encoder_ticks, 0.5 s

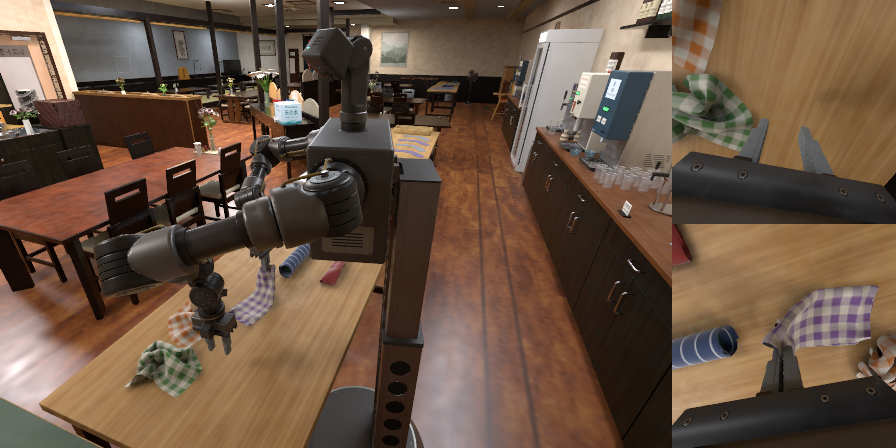R joints 78 27 -118 115 -63 -23 11, 381 -201 116, -1 0 -100, 27 96 0, 2. L joints 78 20 -123 105 -56 -20 73, 407 171 87, 0 0 -100, -99 16 0, 42. Torso joints 908. Base. Camera -1 829 841, 10 -89 -45, -99 -11 0
2934,2360,702,3356,1332,1783,2168,2,2935,2281,648,3246,1408,1818,2879,42,908,0,0,2048

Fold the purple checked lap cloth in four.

2861,2425,660,3297,1434,1731,2024,5,2932,2280,647,3242,1411,1817,2876,42,910,0,0,2048
